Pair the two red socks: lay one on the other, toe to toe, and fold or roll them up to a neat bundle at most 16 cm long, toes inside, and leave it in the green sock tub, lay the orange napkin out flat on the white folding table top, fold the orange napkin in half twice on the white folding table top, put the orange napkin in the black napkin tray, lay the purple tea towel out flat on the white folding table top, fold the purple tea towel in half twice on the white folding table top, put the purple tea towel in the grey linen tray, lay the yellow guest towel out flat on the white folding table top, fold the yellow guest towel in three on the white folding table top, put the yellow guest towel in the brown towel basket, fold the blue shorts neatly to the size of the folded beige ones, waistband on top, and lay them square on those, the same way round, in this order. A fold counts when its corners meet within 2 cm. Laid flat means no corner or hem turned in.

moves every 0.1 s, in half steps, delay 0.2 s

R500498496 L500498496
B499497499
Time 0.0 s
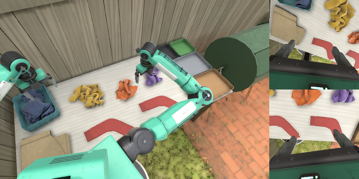C559 R515686381500600500577500564110e587671338 L384665340500600500577500564110e337644266

B497490496
R502498498 B493480492
B489470488
B486461485
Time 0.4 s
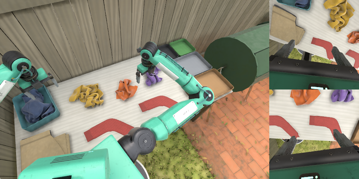C559 R518685381500600500577500563110e589671338 L386665341500600500577500563110e339644268

B483453481
B481447479
B480442477
B478438475
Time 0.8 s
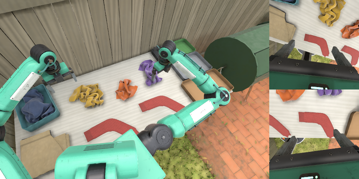C559 R544686385500600500580500560110e610671338 L411665352500600500580500560110e357644279

B477437474
B476436473
B477437474
B478440476
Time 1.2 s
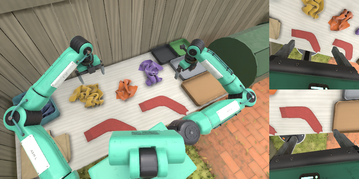C559 R582686389500600500585500553110e644671337 L447665365500600500585500553110e387644296

B480445478
B483451480
B486458483
B489468487
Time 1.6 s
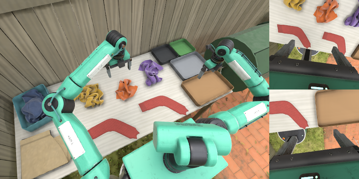C559 R618686389500600500588500547110e676671333 L482665375500600500588500547110e418644310

B492477490
B495487494
hold
hold
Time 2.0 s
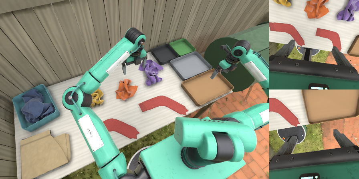C559 R636686388500600500590500544110e695671330 L499665379500600500590500544110e435644318

hold
hold
hold
hold
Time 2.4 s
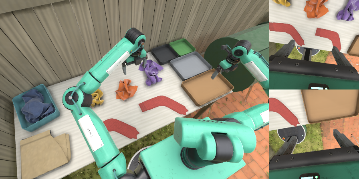C559 R636686388500600500590500544110e697671329 L499665379500600500590500544110e437644318

hold
hold
hold
hold
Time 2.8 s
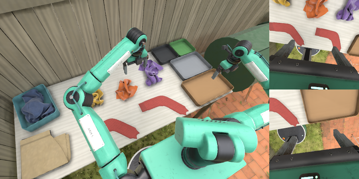C559 R637686388500600500590500544110e697671329 L500665379500600500590500544110e437644318

L475518475500500500495e469486473
L447536453500502500490e435470441
L431542440e426466426
L433540443500502498495e433488435
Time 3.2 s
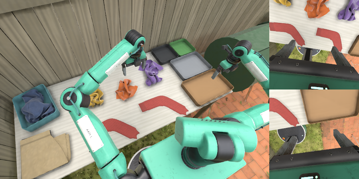C559 R637686388500600500590500544110e697671329 L496668376499600500590501544100e435643316

L437540445
L437544447500502500495
L437546447
L435544445500502500495
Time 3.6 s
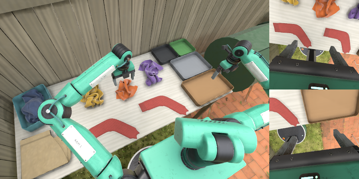C559 R637686387500600500590500544110e697671329 L482677364500600500591500543090e419640301

L435544443
L437544441498502500495
L439546443e457528431
L441546447500502500495
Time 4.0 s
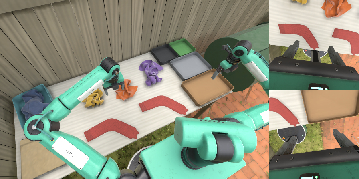C559 R637686388500600500590500544110e697671329 L469687353500600500591500541080e407648288

L441546447
L437546445500502500495
L437542445
L439540445500502500495
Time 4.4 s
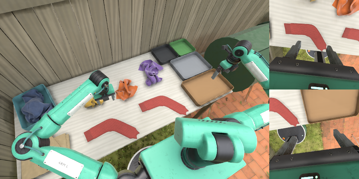C559 R637686388500600500590500544110e697671329 L456697342500600500592500540070e398654272

L439540445
L437544445500502500495e486520418
L437544447e490516418
L435546447500500502495
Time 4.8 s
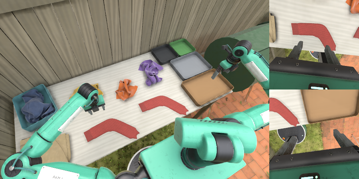C559 R637686388500600500590500544110e697671329 L443706330500600500592499539060e393661255

L433546447500502502500
L433544447498502500495
L435542447
L439544447500502500495
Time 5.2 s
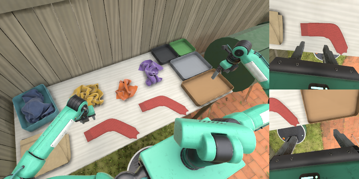C559 R637686388500600500590500544110e697671329 L429717319500600500593500537050e391665236

L441544447
L445540453
L465526469
hold
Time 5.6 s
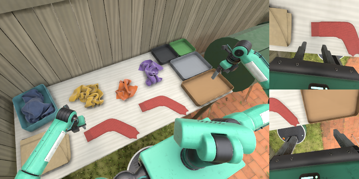C559 R637686387500600500590500544110e697671329 L416726308501600500593500537045e393669220

hold
hold
hold
hold
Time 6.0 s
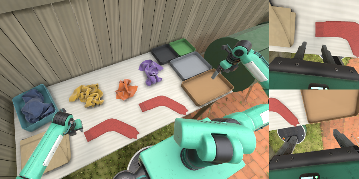C559 R637686388500600500590500544110e697671329 L413728306500600500593500537045e394669215

L500496496
hold
hold
hold
hold
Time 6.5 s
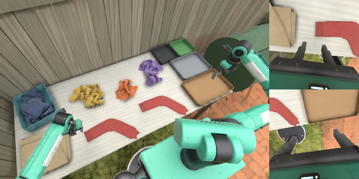C559 R637686388500600500590500544110e697671329 L413728306500600500593500537045e394669215

R500500498
R498502500502500502500
R496506502502500504500
R494508504502502504500
R492510506504502506500
R490514510506502508500
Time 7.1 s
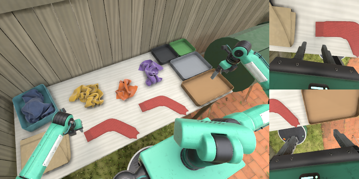C559 R636687388498600501590501544110e697672329 L413728306500600500593500537045e394669215

R488516510506502508500
R486518512506502508500
R484522514508502510500e500514494
R480524516510502514500e500520494
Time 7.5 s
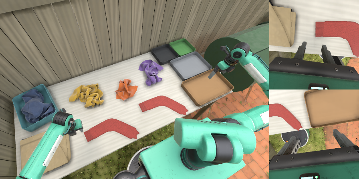C559 R633690391493600504590505542110e697672328 L413728306500600500593500537045e394669215

R478524518510502516500e500518494
R476526519510502516500e500516494
R472528521512502516500e500518494
R468530521512502518500e500522492
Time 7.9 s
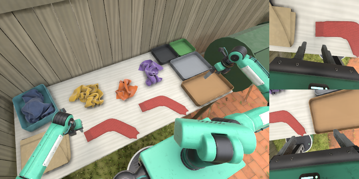C559 R629696395483598510590511542110e698676326 L413728306500600500593500537045e394669215

R466530521512502520500e500524492
R461528523514502522500e498524494
R458532521514502522500e498530494
R454528521515502524500e496530494
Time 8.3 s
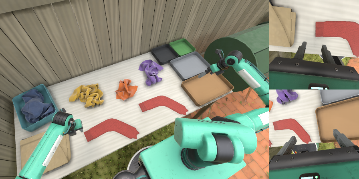C559 R622703400470594519589520541110e698680325 L413728306500600500593500537045e394668215

R447528523515502526500e496534494
R444526521515500528500e492534498
R440524521515500528500e492538498
R434520519517500530500e490540500
